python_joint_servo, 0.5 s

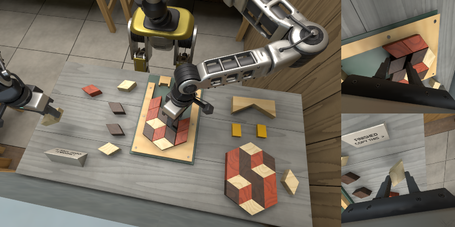R joints 97 50 -101 90 -86 85 -140, 489 -273 96, 0 0 -100, 0 -100 0, 37. L joints 84 48 -94 117 -106 74 -48, 424 143 50, 20 -12 -97, 84 -48 24, 44. Torso joints 414. Base. Camera 621 176 641, -34 -8 -94, -17 98 -2
right.servo_j([1.692, 0.878, -1.756, 1.575, -1.498, 1.480, -2.451])
right.gripper.move(0.037)
left.servo_j([1.474, 0.830, -1.648, 2.038, -1.853, 1.288, -0.843])
left.gripper.move(0.044)
torso.move(0.414)
base.move(0.000, 0.000, 0.000)

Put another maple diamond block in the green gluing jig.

right.servo_j([1.709, 0.669, -1.733, 1.706, -1.476, 1.477, -1.836])
right.gripper.move(0.000)
left.servo_j([1.479, 0.795, -1.640, 1.987, -1.836, 1.293, -0.862])
torso.move(0.413)
